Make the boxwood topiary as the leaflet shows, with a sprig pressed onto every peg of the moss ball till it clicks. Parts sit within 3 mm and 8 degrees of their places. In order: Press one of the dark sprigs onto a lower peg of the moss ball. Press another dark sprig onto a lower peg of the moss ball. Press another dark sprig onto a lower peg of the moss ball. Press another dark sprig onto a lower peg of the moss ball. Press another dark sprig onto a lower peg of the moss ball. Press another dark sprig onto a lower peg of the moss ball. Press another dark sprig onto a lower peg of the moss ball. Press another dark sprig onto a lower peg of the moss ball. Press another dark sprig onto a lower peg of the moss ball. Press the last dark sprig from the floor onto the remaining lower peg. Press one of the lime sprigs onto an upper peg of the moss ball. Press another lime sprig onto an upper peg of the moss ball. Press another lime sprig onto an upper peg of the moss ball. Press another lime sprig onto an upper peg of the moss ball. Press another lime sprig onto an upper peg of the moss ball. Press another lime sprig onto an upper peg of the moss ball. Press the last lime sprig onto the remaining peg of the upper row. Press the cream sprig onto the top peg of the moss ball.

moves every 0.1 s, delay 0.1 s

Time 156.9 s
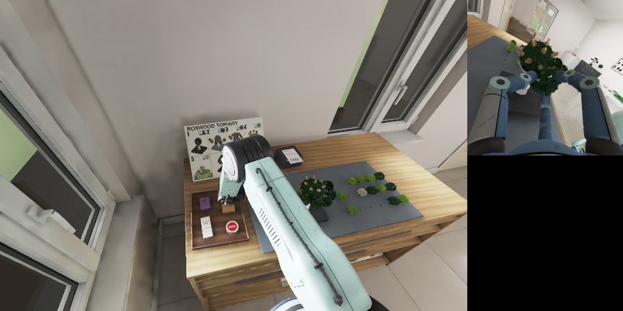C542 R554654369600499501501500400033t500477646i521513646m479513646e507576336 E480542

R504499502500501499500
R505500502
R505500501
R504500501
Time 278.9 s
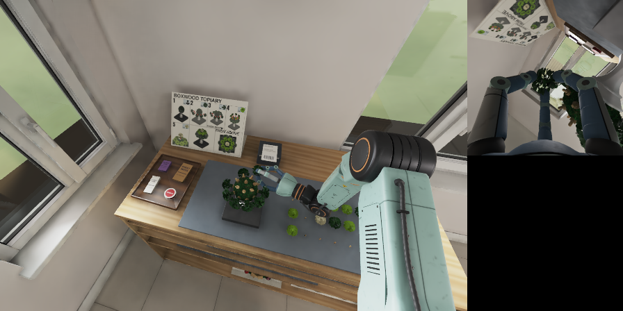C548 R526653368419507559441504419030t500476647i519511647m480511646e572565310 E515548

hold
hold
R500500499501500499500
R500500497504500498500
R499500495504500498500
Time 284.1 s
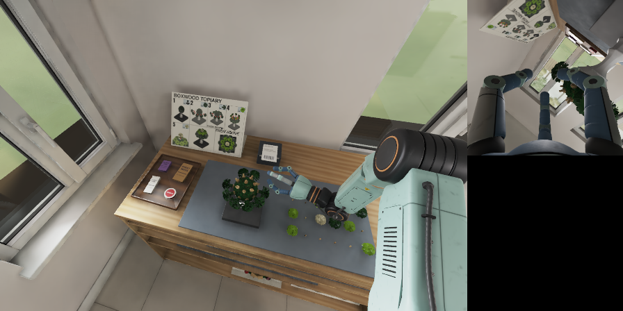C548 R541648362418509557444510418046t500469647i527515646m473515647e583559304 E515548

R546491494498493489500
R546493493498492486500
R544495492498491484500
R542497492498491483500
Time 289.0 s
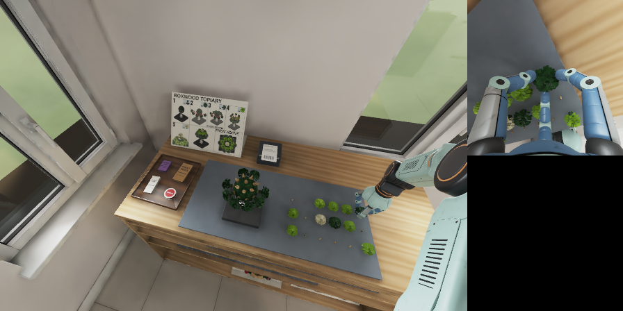C548 R634683341500600500528500404037t500475647i524514647m477513648e599556294 E515548

Rt500507497i491495496m510494495
hold
hold
R500498500t500510496i486493494m514493494
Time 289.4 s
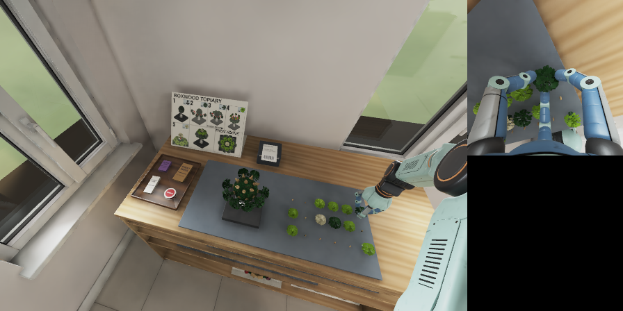C548 R634683341500600500528500404035t500475646i524513646m478512646e599556294 E515548

R500496500t500515494i481490491m519490491
R500492500i481489491m520490490
R500489500i481489491
R500487500
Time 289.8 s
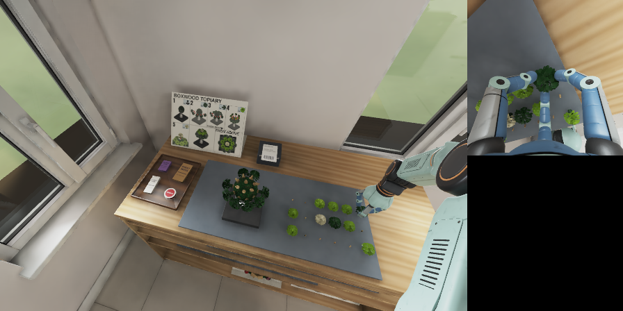C548 R634680341500600501528500404034t500476646i523513646m479512646e599554293 E515548

R498485501
R493481502499500502500
R487477504498500505500
R477475506498500509500
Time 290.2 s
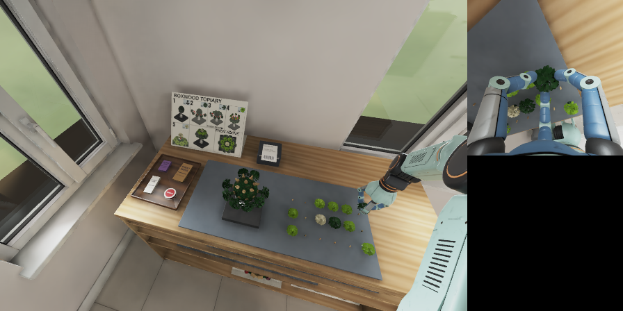C548 R631671342497600499528500404033t500476646i523513646m479512646e596549291 E515548

R468476508497499512500
R464480508497499515500
R461483509497499517500
R461486509498498518500i480491491
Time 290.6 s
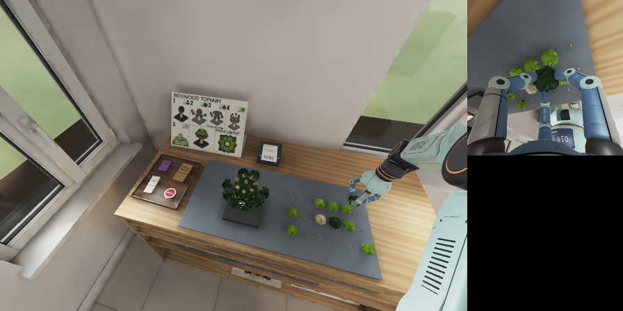C548 R616662345477597495529502404033t500477646i523512646m479512646e593547292 E515548

R460487510498498519500
R461489510499498519500t500507498i491495497m508495497
R462492509499497518500t500504499m505497499
R510502498500501495500t500494506i507504507m492505508
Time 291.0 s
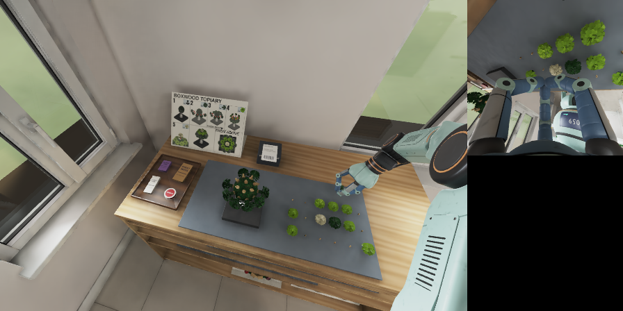C548 R598657349453588492532508405000t500490641i507503640m495503640e592550295 E515548

Rt500495505i506504506m494504507
Rt500498504i503503505m496503505
Rt500504501i499500502m501499502
Ri497498500m504498500
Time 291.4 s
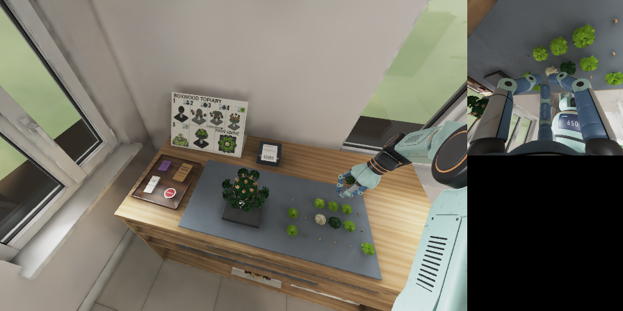C548 R605658348462592493530505405010t500487647i512507647m489506647e592548294 E515548

Rt500505500i496497500m504498500
Rt500505500i496498500m505497500
Rt500505500i496498500m504497500
Rt500504500i495498500m504498500
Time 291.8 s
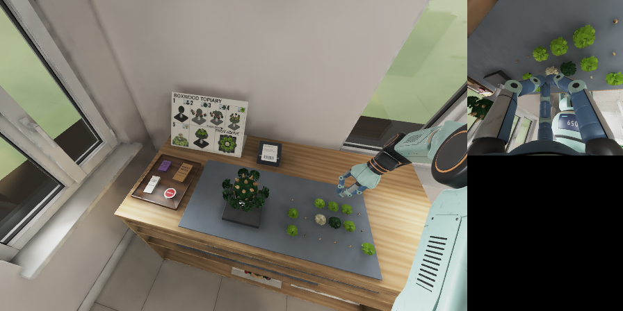C548 R605658348462592493530505405001t500492647i508505647m493504648e592548294 E515548

Rt500504498i495497498m505497497
Rt500510494i488493492m513492491
Rt500516491i481489487m520488486
Rt500517491i480488486m521487485
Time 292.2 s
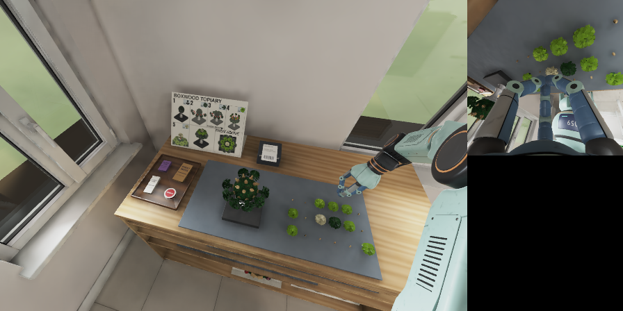C548 R605658348462592493530505405000t500494647i506504647m495504647e592548293 E515548

hold
Rt500516491
hold
hold
